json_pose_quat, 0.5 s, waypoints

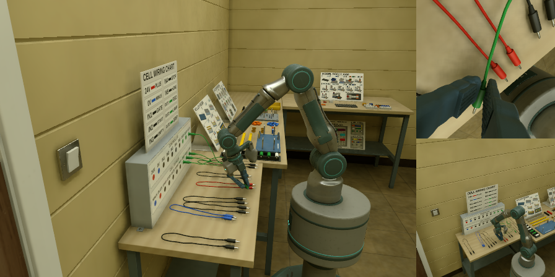R 371 118 41, -32 -21 -92, -67 -64 38, 9. Base. Camera 124 1365 716, 30 -89 -34, -95 -32 0
{"arm": {"position": [0.371, 0.118, 0.041], "rotation": [0.163, 0.899, -0.392, -0.107], "gripper": 0.009}, "base": [0.000, 0.000, 0.000]}

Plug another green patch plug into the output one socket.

{"arm": {"position": [0.439, 0.103, 0.105], "rotation": [0.113, 0.772, -0.612, -0.131], "gripper": 0.005}}
